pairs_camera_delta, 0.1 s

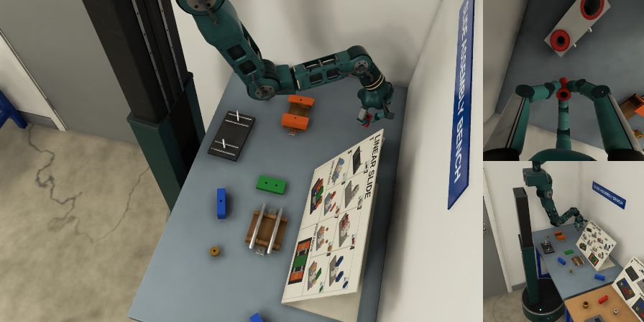R 397 -135 1322, 7 54 84, -96 -19 20, 12, tips 0 -14 151, 12 7 151, -13 8 152. Base. Camera 1128, -6 -54 -84

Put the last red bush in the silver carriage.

position x=-3 y=+10 z=-46 rotation rx=+0.3 ry=+2.6 rz=+4.1 grip=-12 thumb thumb_x=+0 thumb_y=+14 thumb_z=-7 index index_x=-18 index_y=-10 index_z=-11 middle middle_x=+21 middle_y=-12 middle_z=-14 | base forward=+0 left=+0 turn_left=+0.0
